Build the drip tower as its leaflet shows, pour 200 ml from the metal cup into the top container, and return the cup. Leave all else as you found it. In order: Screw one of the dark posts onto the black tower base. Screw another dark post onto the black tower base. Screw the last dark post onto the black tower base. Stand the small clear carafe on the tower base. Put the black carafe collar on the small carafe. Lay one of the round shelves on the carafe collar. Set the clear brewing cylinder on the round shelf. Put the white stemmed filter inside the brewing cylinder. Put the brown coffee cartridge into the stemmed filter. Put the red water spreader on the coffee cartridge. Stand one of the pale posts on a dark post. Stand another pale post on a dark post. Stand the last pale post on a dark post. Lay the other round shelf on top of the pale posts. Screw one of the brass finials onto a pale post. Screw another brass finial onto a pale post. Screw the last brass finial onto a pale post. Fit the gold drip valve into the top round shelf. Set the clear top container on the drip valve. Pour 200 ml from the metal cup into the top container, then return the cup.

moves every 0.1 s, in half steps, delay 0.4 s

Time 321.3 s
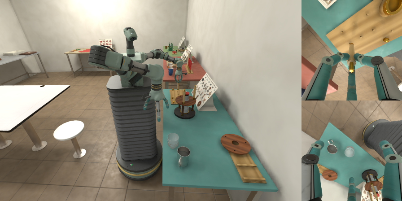C530 R504620428500600500492500600142t500418647i571541647m429541647e439535416 L578672659500600500490500400013t500514645i513492645m487493645e513590670

L486424378
L486424378
L486424378
L484424381
L482424381
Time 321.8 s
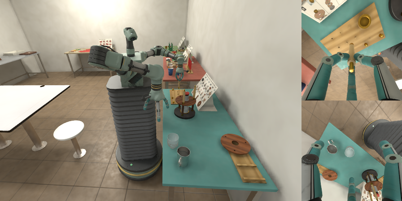C530 R504620428500600500492500600142t500418647i571541647m429541647e439535416 L576656635501600500490500400013t500514645i513492645m487493645e515581668

L480426379
L480434375
L477444373
L475462369
L475478367
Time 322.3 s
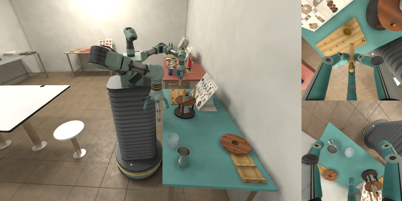C530 R504620428500600500492500600142t500418647i571541647m429541647e439535416 L574641610500600500490500400013t500514645i513492645m487493645e523573660

L475500371
L478518383
L483532413
L488538444
L493528474
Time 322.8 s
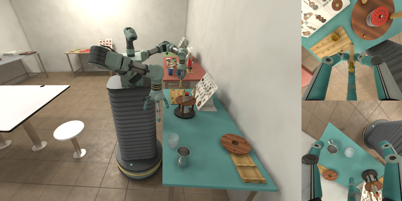C530 R504620428500600500492500600142t500418647i571541647m429541647e439535416 L570632582500600500490500400013t500514645i513492645m487493645e534567645

hold
hold
hold
L498498502
hold
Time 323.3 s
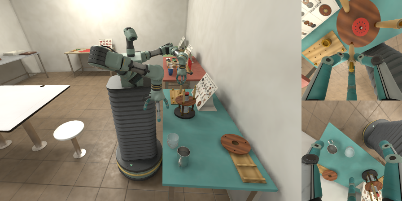C530 R504620428500600500492500600142t500418647i571541647m429541647e439535416 L567638567500600500490500400013t500514645i513492645m487493645e541571632

hold
hold
L498498506
hold
hold
hold
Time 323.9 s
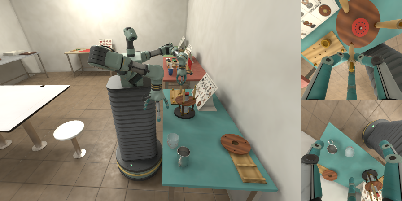C530 R504620428500600500492500600142t500418647i571541647m429541647e439535416 L567639567500600500490500400013t500514645i513492645m487493645e542571632

hold
L496500502
L496504502
L496510502
L498512502
L498510502
L498508502i475517482m526517480
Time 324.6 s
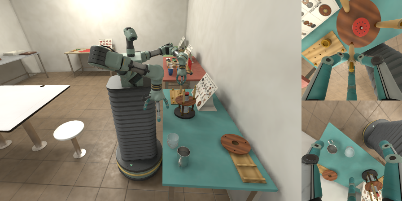C530 R504620428500600500492500600142t500418647i571541647m429541647e439535416 L567639567500600500490500400013t500514645i513492645m487493645e541571632

L498506502
L498508502
L498510502
L498512502
L498512502
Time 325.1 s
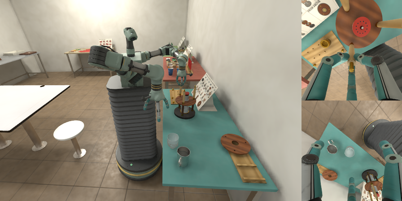C530 R504620428500600500492500600142t500418647i571541647m429541647e439535416 L567642567500600500490500400013t500514645i513493645m487493645e542573632

L498512502
L496510502
L496510502
L496508502
L498508502
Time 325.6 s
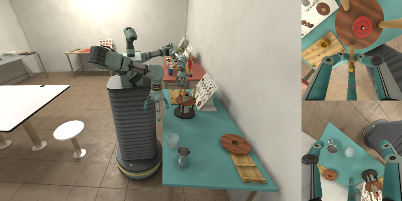C530 R504620428500600500492500600142t500418647i571541647m429541647e439535416 L567644567500600500490500400013t500514645i513493646m487493645e542574632

hold
L498504502
L498498502
hold
hold
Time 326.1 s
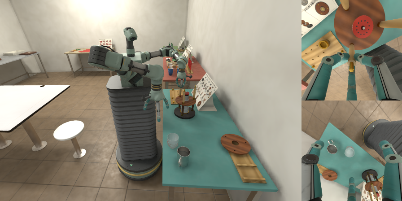C530 R504620428500600500492500600142t500418647i571541647m429541647e439535416 L567646567500600500490500400013t500514645i513493646m487493645e542576632

L498498502
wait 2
Lt500487493i484510490m516511489
Lt500498499i497502499m503502499
Lt500501500i501500500m499499500
Lt500502500i502499500m498499500
Lt500503500i503498500m497498500
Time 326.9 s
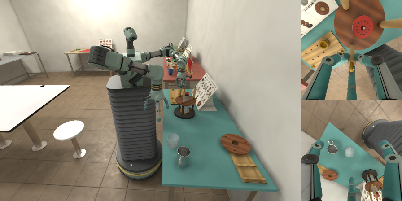C530 R504620428500600500492500600142t500418647i571541647m429541647e439535416 L567646567500600500490500400014t500515645i513493646m487493645e542576632

Lt500506500i506497500m495497500
Lt500507500i506496500m495497500
Lt500505501m496497501
hold
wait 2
Li500500501m499500500
